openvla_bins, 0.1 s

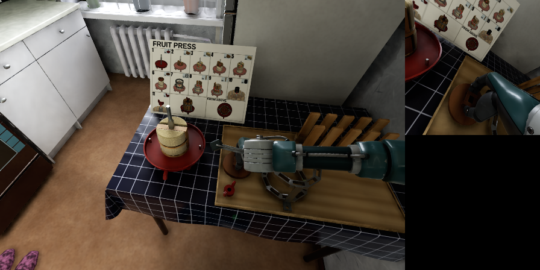R 123 88 658, -9 63 77, 24 -74 63, 33, tips 15 23 125, 24 70 126, 7 71 125, -10 40 63, -21 40 57. Base. Camera 598, 0 -65 -76

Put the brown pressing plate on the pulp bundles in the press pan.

128 127 127 128 128 128 48 128 129 128 128 128 128 127 127 127 128 128 128 128 128 127 128 128 128
